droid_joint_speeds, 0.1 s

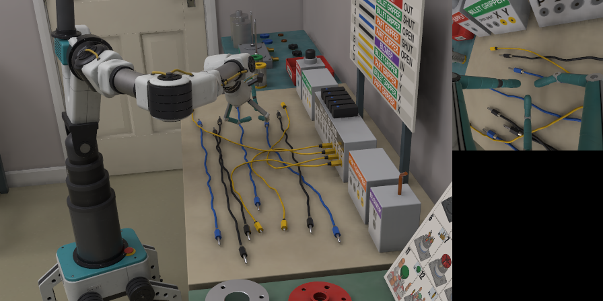R joints 123 81 -121 125 -102 47 2, 537 -230 57, 54 30 -78, -51 -63 -59, 30, tips 0 -21 167, 18 11 167, -18 11 167. Torso joints 252. Base. Camera -250 -1906 877, 33 83 -45, 91 -40 -6

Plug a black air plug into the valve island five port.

[-0.19, -0.22, 0.03, 0.11, 0.36, -0.06, -0.37, 0.83, 0.000, 0.000, 0.000, 0.000, 0.000, 0.000, 0.000, 0.000, 0.000, 0.000, 0.000, 0.000, 0.00]
